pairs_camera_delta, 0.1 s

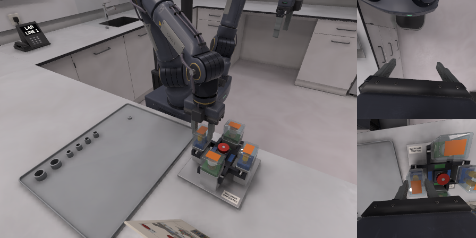R 76 45 655, 3 78 62, 83 33 -45, 43. L 417 -359 835, 2 78 62, 63 -50 60, 110. Base. Camera 1471, -2 -78 -62

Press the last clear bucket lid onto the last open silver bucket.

R: position x=+0 y=+2 z=+2 rotation rx=-0.1 ry=+0.0 rz=+0.0 grip=-10 | L: position x=+0 y=+0 z=+0 | base forward=+0 left=+0 turn_left=+0.0
